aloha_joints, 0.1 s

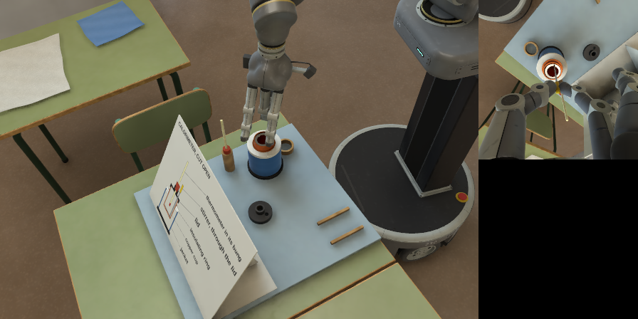R joints -16 26 -2 104 -10 53 -60, 597 152 1027, 8 6 -100, 53 84 9, 2, tips 0 -15 176, 30 95 176, 0 10 178, -30 101 174. Torso joints 805. Base. Camera 773 868 1827, -7 -59 -80, -97 23 -8
[-0.281, 0.450, -0.028, 1.809, -0.176, 0.925, -1.041, 0.01, 0.000, -0.015, 0.176, 0.030, 0.095, 0.176, 0.000, 0.010, 0.178, -0.030, 0.101, 0.174, 0.805, 0.000, 0.000, 0.000]

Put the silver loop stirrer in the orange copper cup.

[-0.279, 0.472, -0.024, 1.823, -0.163, 0.883, -1.030, 0.00, 0.000, -0.004, 0.171, 0.030, 0.095, 0.176, 0.000, -0.007, 0.170, -0.030, 0.108, 0.170, 0.805, 0.000, 0.000, 0.000]
